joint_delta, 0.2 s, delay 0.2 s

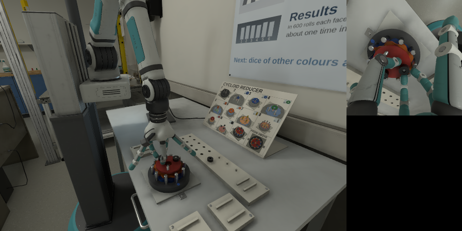R joints 63 34 127 0 19 -154, 242 -359 83, 0 0 -100, 0 100 0, 32, tips 0 -24 146, 106 -35 135, 14 19 147, -14 19 146, -113 -37 129. Torso joints 671. Base. Camera 162 -835 436, 25 90 -37, 96 -28 -3

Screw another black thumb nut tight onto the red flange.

R501500499500503339476t500507500i506498494m495493500r504495500l501500501 B500500500
